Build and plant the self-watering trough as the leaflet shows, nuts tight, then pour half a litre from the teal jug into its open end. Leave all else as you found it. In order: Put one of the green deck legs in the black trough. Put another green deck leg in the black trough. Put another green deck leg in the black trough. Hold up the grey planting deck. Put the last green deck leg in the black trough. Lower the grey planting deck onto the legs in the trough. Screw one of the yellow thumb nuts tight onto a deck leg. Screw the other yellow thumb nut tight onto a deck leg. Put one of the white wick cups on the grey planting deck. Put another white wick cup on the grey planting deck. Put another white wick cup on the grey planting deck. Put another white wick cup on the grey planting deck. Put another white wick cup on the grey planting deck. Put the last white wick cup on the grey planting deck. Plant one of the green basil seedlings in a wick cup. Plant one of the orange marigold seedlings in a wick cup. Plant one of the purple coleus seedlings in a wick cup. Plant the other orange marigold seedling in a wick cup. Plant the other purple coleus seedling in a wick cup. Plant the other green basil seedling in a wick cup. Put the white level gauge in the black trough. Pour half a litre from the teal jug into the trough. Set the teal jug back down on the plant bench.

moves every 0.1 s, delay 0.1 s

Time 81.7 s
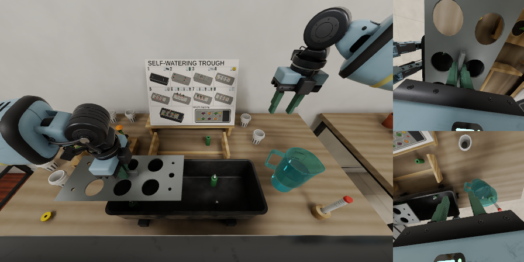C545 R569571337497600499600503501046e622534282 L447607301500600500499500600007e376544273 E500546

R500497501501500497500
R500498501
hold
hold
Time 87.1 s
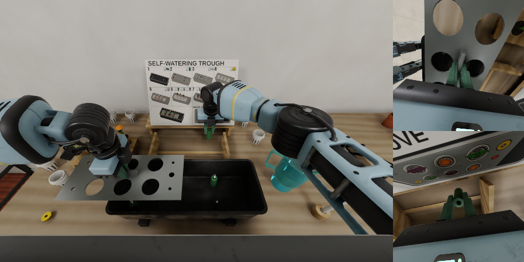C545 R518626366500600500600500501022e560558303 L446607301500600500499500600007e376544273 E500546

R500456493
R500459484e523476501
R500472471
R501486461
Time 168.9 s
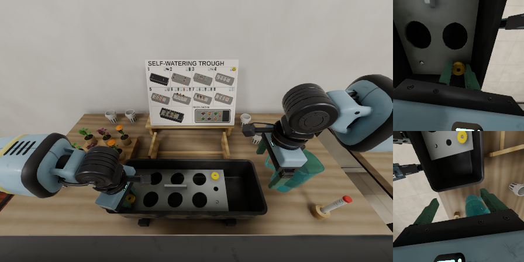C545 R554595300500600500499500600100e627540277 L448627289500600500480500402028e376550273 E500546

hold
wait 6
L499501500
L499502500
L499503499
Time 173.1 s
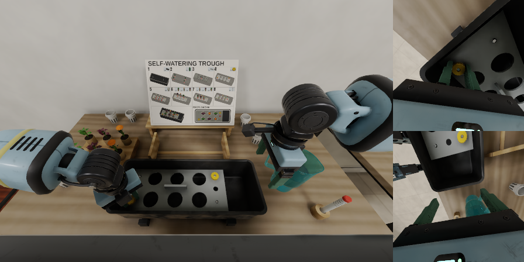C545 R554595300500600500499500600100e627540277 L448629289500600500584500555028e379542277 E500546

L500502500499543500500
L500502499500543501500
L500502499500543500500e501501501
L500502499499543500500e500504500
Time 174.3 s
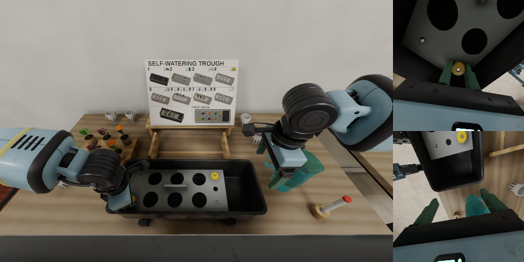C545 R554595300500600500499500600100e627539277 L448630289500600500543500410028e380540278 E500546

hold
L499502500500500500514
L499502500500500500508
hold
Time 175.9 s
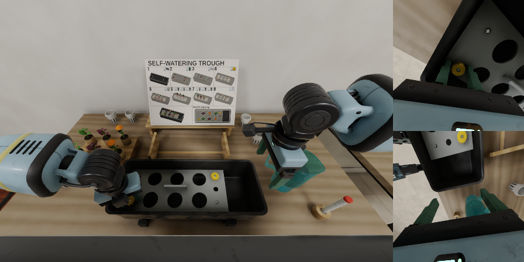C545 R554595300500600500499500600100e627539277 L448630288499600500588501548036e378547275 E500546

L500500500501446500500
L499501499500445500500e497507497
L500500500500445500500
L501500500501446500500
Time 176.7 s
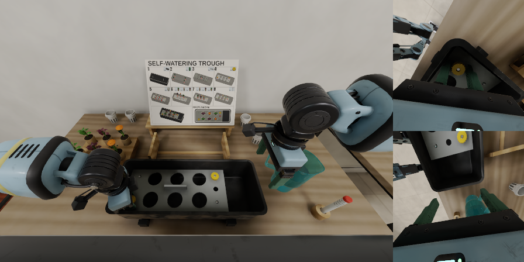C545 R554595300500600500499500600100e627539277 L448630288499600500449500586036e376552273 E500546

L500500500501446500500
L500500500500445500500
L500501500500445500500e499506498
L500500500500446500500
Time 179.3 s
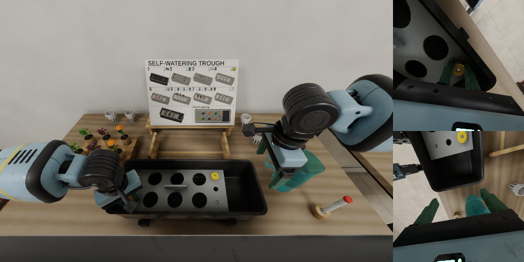C545 R554595300500600500499500600100e627539277 L448630288500600500413500451027e375559270 E500546

L500500500500551500500
L500500500499551500500e502493503
L500500500499551501500
L500500500500551500500
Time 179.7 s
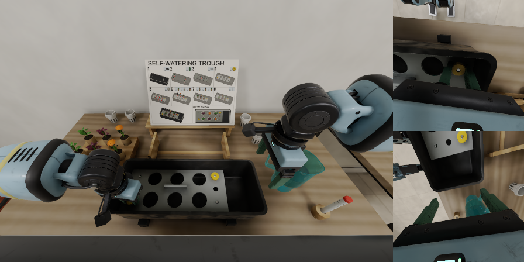C545 R554595300500600500499500600100e627539277 L448630288500600500401500515027e375556271 E500546

L500500500500550500500e502493503
L500500500500551500500
L500500500500551500500
L500499500500551500500e502493504
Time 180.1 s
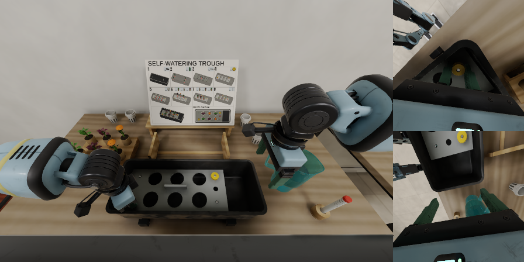C545 R554595300500600500499500600100e627539277 L448630289500600500438500579027e376553273 E500546

L500499500500550500500
L500499500500550500500
L500499500500551500500e503492503
L500499500500551500500
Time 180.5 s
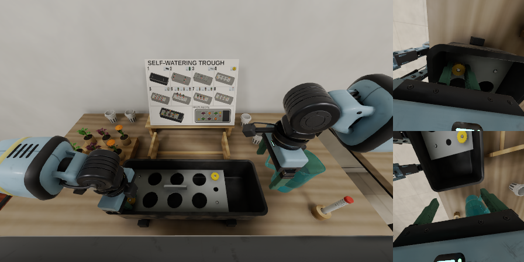C545 R554595300500600500499500600100e627539277 L448630288500600500518500598027e376550273 E500546

L500499500500551500500
L500500500500551501500e503492503
L500500500500551501500
L500500500499551500500
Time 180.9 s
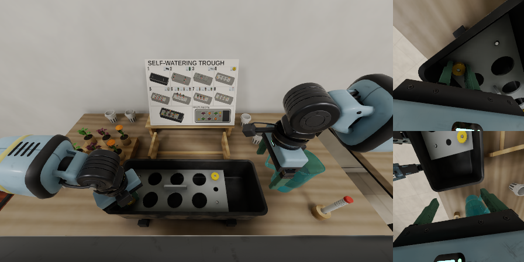C545 R554595300500600500499500600100e627539277 L448630288500600500581500559027e377547275 E500546

L500500500499551500500e503492504
L500500500500551501500
L500500500500551501500
L500500500499550501500
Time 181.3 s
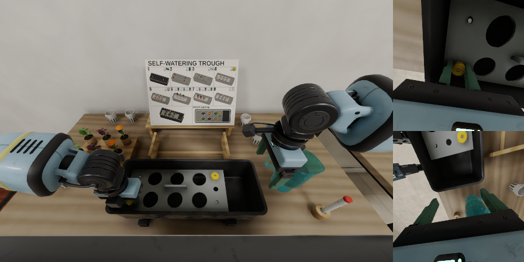C545 R554595300500600500499500600100e627540277 L448630288500600500599500488027e378544276 E500546

L500500500500550501500e505490504
L500500500500551500500
L500500500500547500500
L500500500500530501500
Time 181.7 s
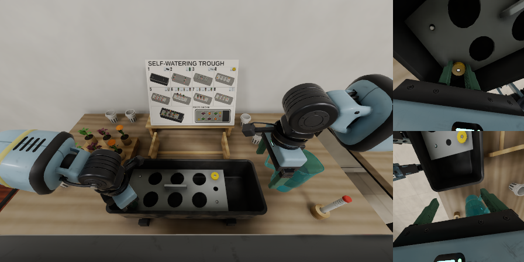C545 R554595301500600500499500600100e627539277 L448631289500600500564500424027e380541277 E500546

hold
L500500500500502500500
hold
hold
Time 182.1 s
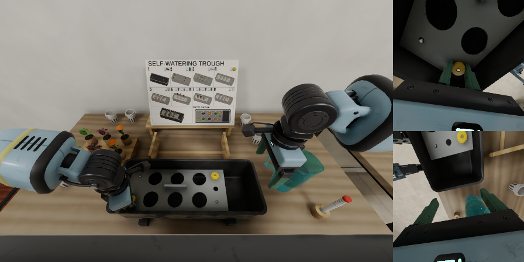C545 R554595301500600500499500600100e627540277 L448631289500600500542500409027e380540278 E500546

hold
L500500500500500500514
L500499500500496500508
L500499500500477500500e500501501
L500500500500457500500
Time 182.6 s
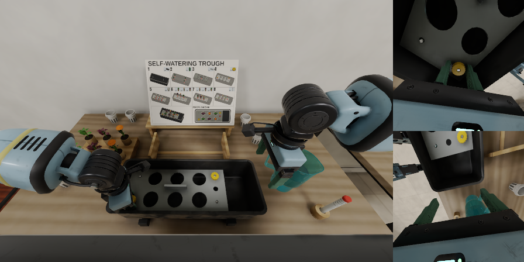C545 R554595301500600500499500600100e627540277 L448630289500600500544500410038e380540278 E500546

L500500500500448500500
L501499501501446500500
L500501500500446501500e499507498
L500501499500446500500
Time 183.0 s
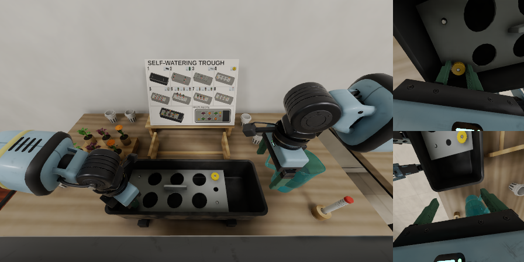C545 R554594300500600500499500600100e627539277 L448629288500600500592500460035e379543276 E500546

L500500500501446500500
L500501499500445500500e498507498
L500499500500446500500
L500499500501446500500
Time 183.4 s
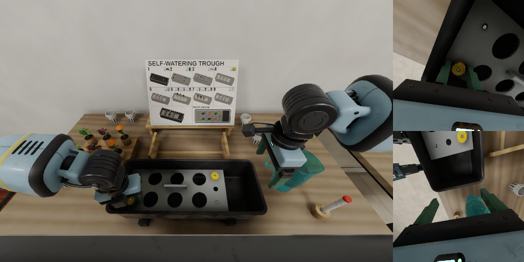C545 R554595300500600500499500600100e627540277 L448630288499600500592501538035e378547276 E500546

L500500500501446500500e497507497
L500500500500445500500
L500500500500445500500
L500500500501446500500e498506497
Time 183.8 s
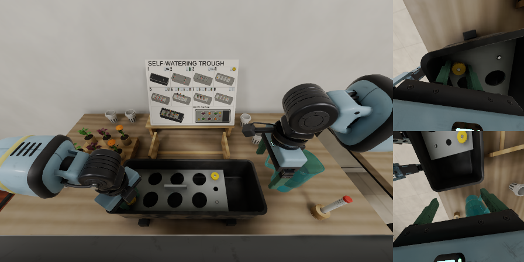C545 R554595300500600500499500600100e627540277 L448630288499600500536500593035e377550274 E500546

L500500500501446500500
L500500500500446500500
L500501500500446500500e498506498
L499500501501446500500
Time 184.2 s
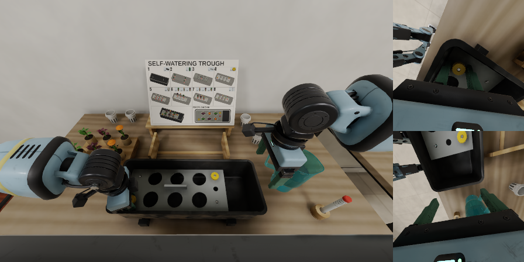C545 R554595300500600500499500600100e627540277 L448630289499600500458500591035e376553273 E500546

L500500501501445500500
L500500500500445500500e499506498
L500501500500446500500
L500500500500446500500
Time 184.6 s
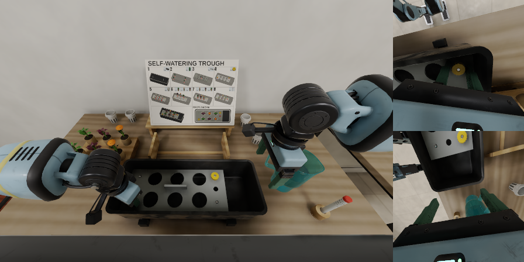C545 R554595300500600500499500600100e627539277 L448630289499600500405499532035e375555272 E500546

L500500500500446500500e499506498
L500500500501446500500
L500500500501445500500
L500500499500445500500e500505498
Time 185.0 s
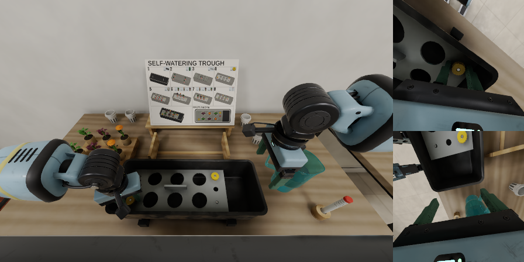C545 R554595300500600500499500600100e627539277 L448630288500600500407499463035e375558270 E500546

L500500500500446500500
L500500500500450500500
L500500500500468500500
L500500500500488500500
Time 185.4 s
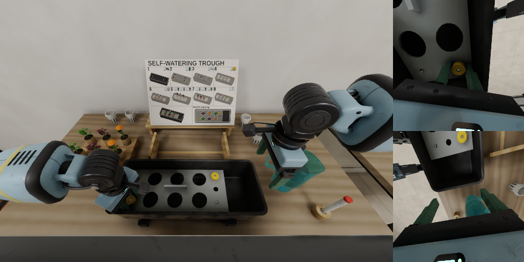C545 R554595300500600500499500600100e627539277 L448630288500600500470500405035e374561269 E500546

hold
L500500500500500500464
hold
hold
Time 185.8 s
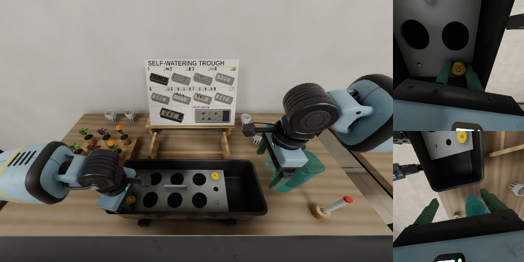C545 R554595300500600500499500600100e627539277 L448630288500600500480500402035e374561269 E500546

hold
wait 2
L500500500500521500500e501495502
L500500500500542500500
L500500500500550500500
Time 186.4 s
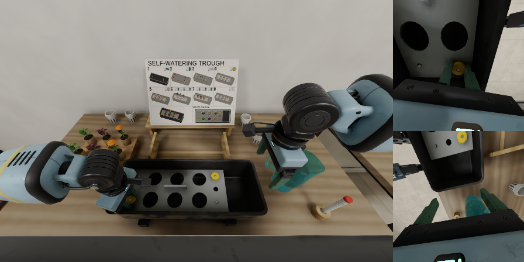C545 R554595300500600500499500600100e627539277 L448630288500600500477500403027e375561269 E500546

L500500500500551500500e502493503
L500500500499551500500
L500500500499551500500
L500500500500551500500e502494504
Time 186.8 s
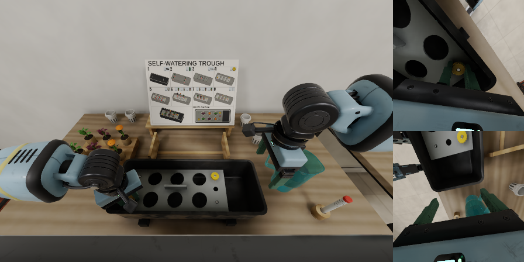C545 R554595300500600500499500600100e627539277 L448630289500600500413500451027e375558270 E500546

L500500499500551501500
L500500499500551501500
L500500500500551501500e503493503
L500500500499551501500
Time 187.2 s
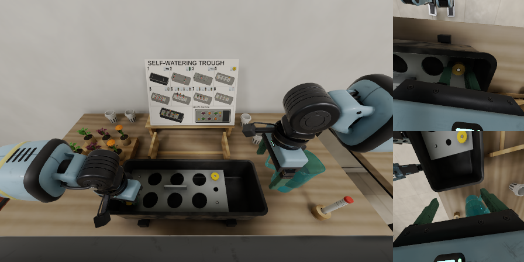C545 R554595300500600500499500600100e627539277 L448630288500600500403500524027e375556271 E500546

L500500500499550501500
L500500500500551500500e502493504
L500500500500551500500
L500500500500551500500
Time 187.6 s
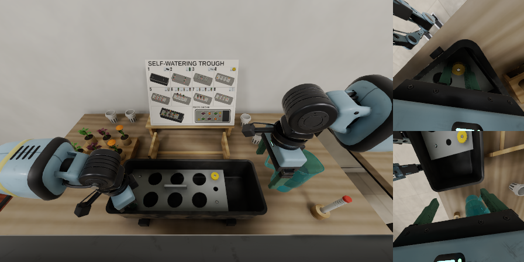C545 R554595300500600500499500600100e627540277 L448630289500600500438500578027e376553273 E500546

L500500500500551500500e502493503
L500500500500551500500
L500500500500550500500
L500500500500550500500e503493503
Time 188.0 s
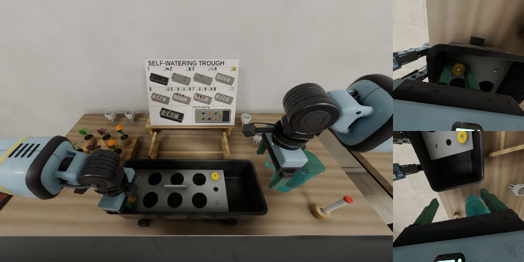C545 R554595300500600500499500600100e627539277 L448630288500600500518500598027e376550274 E500546

L500500500500551500500
L500500500499551500500
L500500500499551501500e504492504
L500500500500551501500
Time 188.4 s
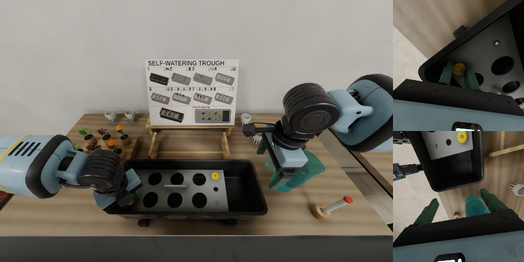C545 R554595300500600500499500600100e627539277 L448630288500600500580500559027e377547274 E500546

L500500500499551501500
L500500500499551501500e504491505
L500500500500551501500
L500500500500551501500
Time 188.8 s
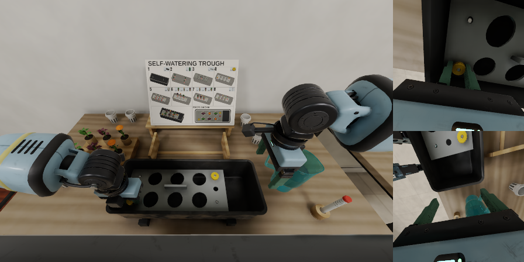C545 R554595300500600500499500600100e627540277 L448630289500600500599500488027e378545276 E500546

L500500500500550501500e505491505
L500500500500550501500
L500500500500548501500
L500500500500531501500
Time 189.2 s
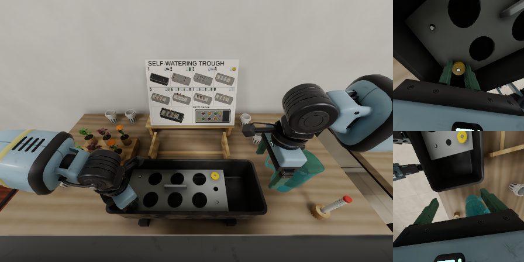C545 R554595300500600500499500600100e627540277 L448630288500600500565500424027e380541277 E500546

hold
hold
hold
L500500500500500501514
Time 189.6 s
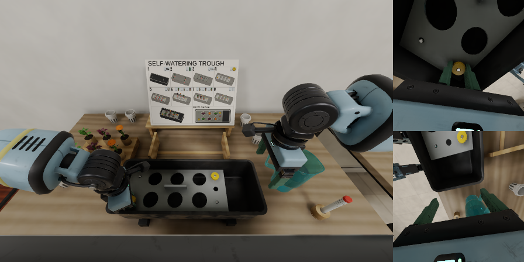C545 R554595300500600500499500600100e627539277 L448630288500600500542500409027e380540278 E500546

L500499500500496501509
L500499500500477500500e500501500
L500500500500457500500
L500500500500448500500
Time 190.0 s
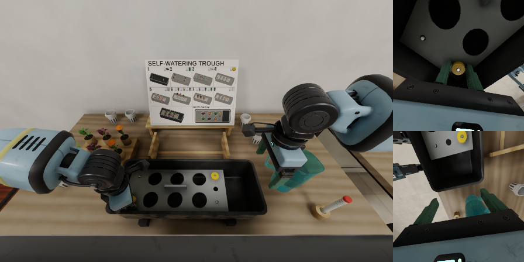C545 R554595300500600500499500600100e627539277 L448630288500600500554500416036e380540278 E500546

L500499501501446500500
L500500500501446500500e498506497
L500501500500446500500
L500500500500446500500
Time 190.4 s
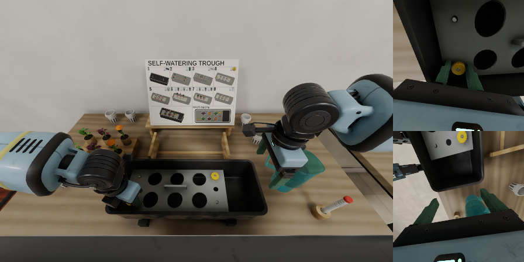C545 R554595300500600500499500600100e627539277 L448630288500600500598500479036e379544276 E500546

L499501499500445500500
L500500500500445500500e498506498
L500500500500446500500
L501500501501446500500
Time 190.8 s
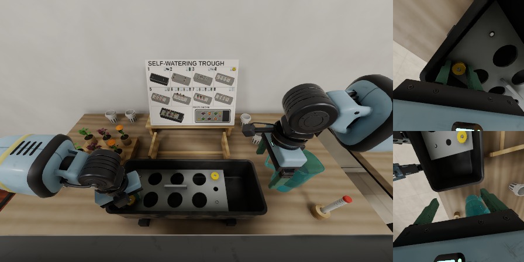C545 R554595300500600500499500600100e627540277 L448630288500600500583501556036e378547275 E500546

L501500500501446500500e498507498
L500500500500446500500
L500499500500445500500
L500500500500445500500e498506497
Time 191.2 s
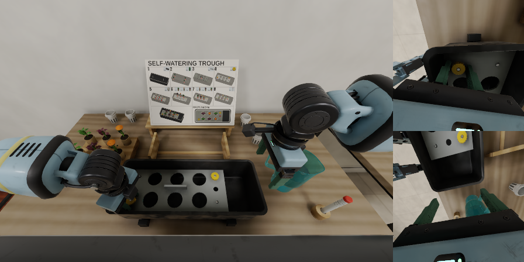C545 R554595300500600500499500600100e627539277 L448630288499600500517500599036e377550274 E500546

L500500500501446500500
L500500500501446500500
L499500499500446500500e498506497
L499500500500446500500
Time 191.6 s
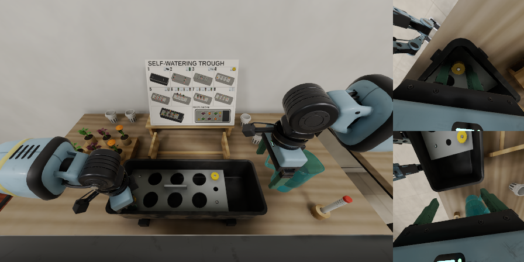C545 R554595300500600500499500600100e627539277 L448630288499600500440499580036e376554273 E500546

L500500500500446500500
L501501500500445500500e500506498
L500501500500445500500
L500500501501446500500
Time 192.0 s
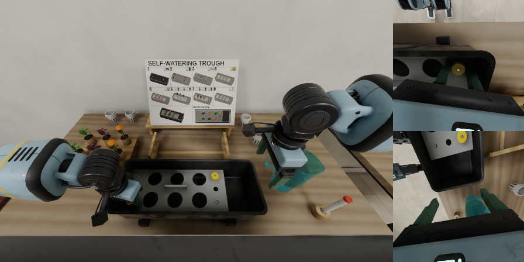C545 R554595300500600500499500600100e627539277 L448630288500600500401500513036e375556271 E500546

L500500500500446500500e500506499
L500499500500446500500
L500500500500445501500
L500500500500445501500e500505498
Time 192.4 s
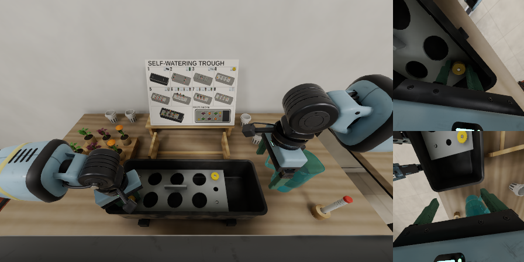C545 R554595300500600500499500600100e627540277 L448630288500600500422500437036e375559270 E500546

L500501500500449500500
L500500500501468500500
hold
hold
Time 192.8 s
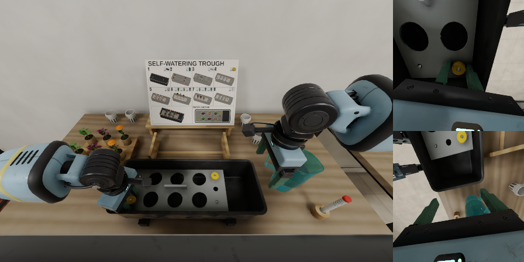C545 R554595300500600500499500600100e627540277 L448630289499600500479500402036e375561269 E500546

L500500500500500500464
hold
hold
hold
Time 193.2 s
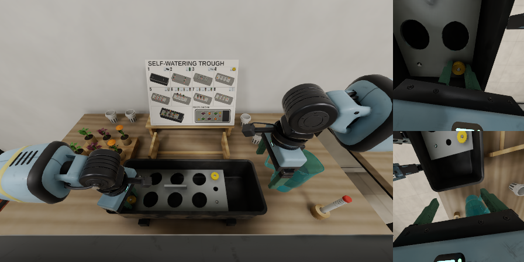C545 R554595300500600500499500600100e627540277 L448630289499600500480500402028e375561269 E500546

hold
hold
L500500500500521500500
L500500500499542500500e501494503
L500501500499550500500
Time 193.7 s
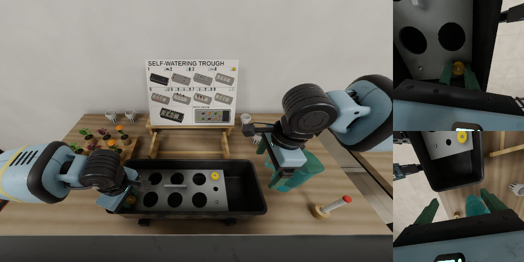C545 R554595300500600500499500600100e627540277 L448630289499600500461500408027e375561270 E500546

L500501500499551500500
L500501500499551500500e501493504
L500501500499551500500
L500501500499551500500
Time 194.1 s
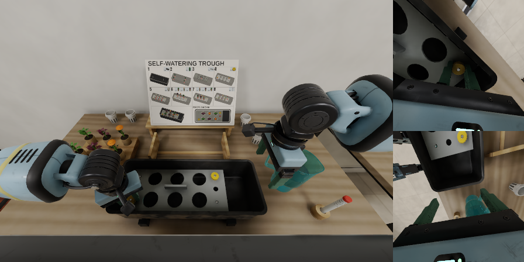C545 R554595300500600500499500600100e627539277 L448630289500600500408500460027e375558271 E500546

L500501500500551500500e502494503
L500501500500551500500
L500500500500551500500
L500500500500551500500e502493503
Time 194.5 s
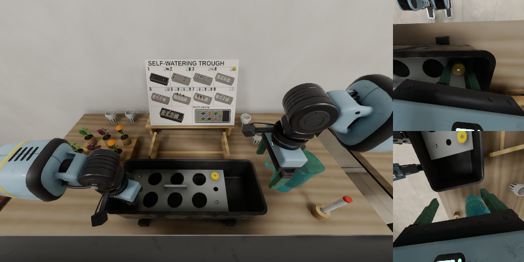C545 R554595300500600500499500600100e627539277 L448630288500600500406500534027e375555272 E500546

L500500501500550500500
L500500501500550500500
L500500501500551500500e502493504
L500500501500551500500
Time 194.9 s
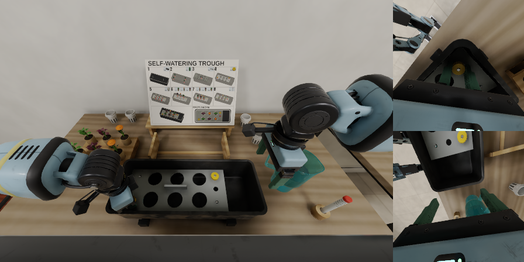C545 R554595300500600500499500600100e627539277 L448630288500600500454500589027e376553273 E500546

L500500501500551500500
L500501500500551501500e503493503
L500501500500551501500
L500501500499550500500
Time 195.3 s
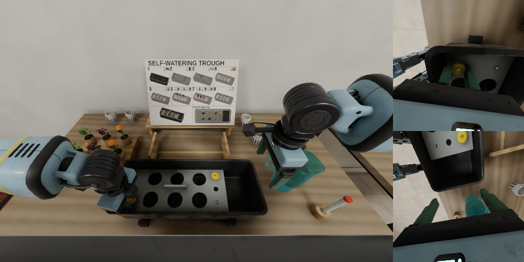C545 R554595300500600500499500600100e627539277 L448630288500600500518500598027e377550274 E500546

L500501500499550500500e503493504
L500500500499551500500
L500500500499551501500
L500500500500551501500e504492504
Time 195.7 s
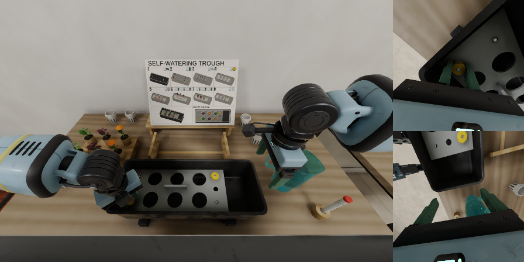C545 R554595300500600500499500600100e627539277 L448630288500600500586500552027e377547275 E500546

L500500500500551501500
L500500500500551501500
L500501500500551501500e505492505
L500501500500551501500
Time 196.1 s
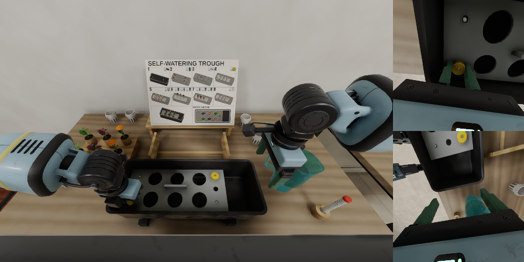C545 R554595300500600500499500600100e627540277 L448630289500600500598500479027e378545276 E500546

L500501500500550501500
L500500500500550501500e505491505
L500500500500548501500
L500500500500530501500
